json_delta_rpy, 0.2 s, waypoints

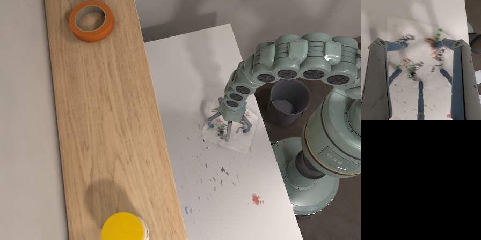R 177 -407 12, 0 0 -100, 53 85 0, 119, tips 0 -66 192, 62 -20 191, 39 53 191, -39 54 192, -63 -21 191. Camera 648 -246 1341, -27 -24 -93, -53 84 -6

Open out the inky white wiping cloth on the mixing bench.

{"arm": {"position": {"x": -19.1, "y": 20.1, "z": -1.0}, "rotation": {"roll": 0.3, "pitch": 0.2, "yaw": 0.0}, "thumb": {"thumb_x": 0.0, "thumb_y": -0.1, "thumb_z": 0.0}, "index": {"index_x": 1.1, "index_y": -0.7, "index_z": 0.1}, "middle": {"middle_x": 0.4, "middle_y": 0.1, "middle_z": 0.0}, "ring": {"ring_x": -0.3, "ring_y": 0.0, "ring_z": 0.0}, "little": {"little_x": 0.4, "little_y": 0.4, "little_z": 0.4}}}
